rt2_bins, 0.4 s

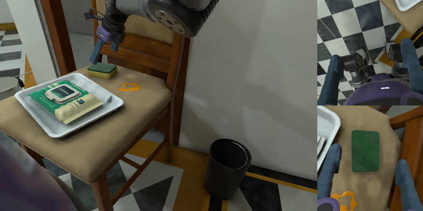R 692 -365 528, 46 20 -86, 53 -84 9, 94. L 375 -34 683, 0 0 -100, 0 -100 0, 100. Camera -28 -212 810, 72 -38 -58, -45 -89 2

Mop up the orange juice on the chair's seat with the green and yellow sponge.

0 132 130 122 128 128 128 16 128 128 128 128 128 128 0
